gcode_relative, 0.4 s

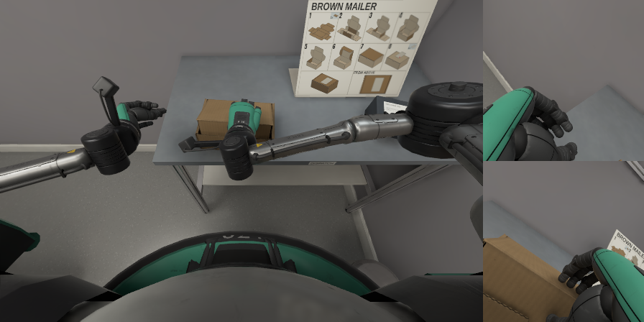R 443 7 116, 48 -4 -88, 87 -9 48, 45, tips 15 19 124, 21 78 126, 4 79 126, -13 76 122, -28 73 109. L 460 231 155, 73 -46 -51, -49 -87 8, 14, tips 15 -32 124, 21 -61 125, 4 -61 125, -12 -61 122, -28 -64 109. Base. Head 0 57. Camera 91 0 515, 50 0 -87, 0 -100 0

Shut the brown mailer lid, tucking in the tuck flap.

T1 G91 G1 X-9.7 Y1.3 Z-4.1 A1.1 B14.2 C0.3 S58.2
T1 M100 (thumb) -0.2 -10.7 0.2
T1 M100 (index) 0.1 9.5 -0.2
T1 M100 (middle) 0.0 9.5 -0.6
T1 M100 (ring) 0.0 9.3 0.0
T1 M100 (little) 0.0 12.9 0.0
